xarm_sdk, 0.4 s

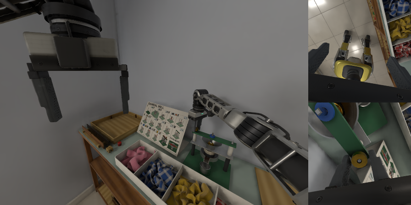R 574 -429 1052, 0 0 -100, -24 97 0, 35. L 342 31 1315, 0 0 -100, 0 -100 0, 110. Base. Camera 129 -28 1389, 91 -28 -30, -29 -96 0
right.set_servo_cartesian([574.0, -428.7, 1052.3, 179.8, -0.2, -166.2])
right.set_gripper_position(268)
left.set_servo_cartesian([341.5, 30.9, 1314.7, -180.0, 0.0, 0.0])
left.set_gripper_position(850)
base.move(0.0, 0.0, 0.0)

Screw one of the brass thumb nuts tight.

right.set_servo_cartesian([574.1, -429.7, 1053.8, 179.8, -0.2, -160.0])
left.set_servo_cartesian([341.3, 31.0, 1314.9, -180.0, 0.0, 0.0])
base.move(-0.1, 0.0, 0.0)
